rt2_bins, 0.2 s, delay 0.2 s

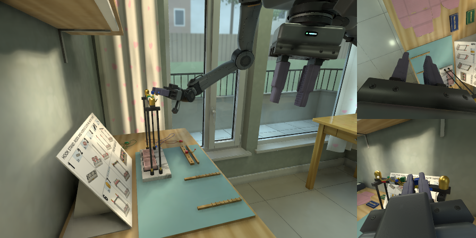R 459 -338 349, 91 34 23, 32 -94 11, 13. L 342 245 404, 16 0 -99, 81 -57 13, 34. Base. Camera 654 490 472, -33 -90 -30, -94 35 -2

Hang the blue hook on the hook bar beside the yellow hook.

0 131 125 129 131 130 125 237 128 128 128 128 128 128 163 128 128 128
